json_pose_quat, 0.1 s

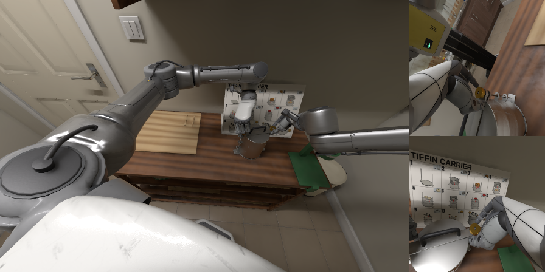R 656 -82 177, 2 34 -94, 100 -7 0, 21, tips 14 25 134, 16 77 136, 7 47 73, -11 46 65. L 572 44 178, -3 -34 -94, 100 -8 0, 22, tips 14 -24 134, 17 -78 136, 7 -47 74, -11 -45 65. Base. Head 25 51. Camera 126 31 657, 57 27 -78, 43 -90 0
{"right": {"position": [0.656, -0.082, 0.177], "rotation": [0.118, -0.721, -0.671, -0.125], "gripper": 0.021, "thumb": [0.014, 0.025, 0.134], "index": [0.016, 0.077, 0.136], "middle": [0.007, 0.047, 0.073], "ring": [-0.011, 0.046, 0.065]}, "left": {"position": [0.572, 0.044, 0.178], "rotation": [0.116, 0.722, 0.670, -0.127], "gripper": 0.022, "thumb": [0.014, -0.024, 0.134], "index": [0.017, -0.078, 0.136], "middle": [0.007, -0.047, 0.074], "ring": [-0.011, -0.045, 0.065]}, "base": [0.000, 0.000, 0.000], "head": [0.440, 0.890]}

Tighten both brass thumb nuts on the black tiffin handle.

{"right": {"position": [0.657, -0.082, 0.177], "rotation": [0.145, -0.576, -0.798, -0.100], "gripper": 0.022, "thumb": [0.014, 0.024, 0.134], "index": [0.016, 0.077, 0.135], "middle": [0.007, 0.047, 0.079], "ring": [-0.011, 0.045, 0.070]}, "left": {"position": [0.570, 0.044, 0.178], "rotation": [0.142, 0.577, 0.798, -0.103], "index": [0.017, -0.077, 0.136], "middle": [0.007, -0.047, 0.079], "ring": [-0.011, -0.044, 0.071]}}
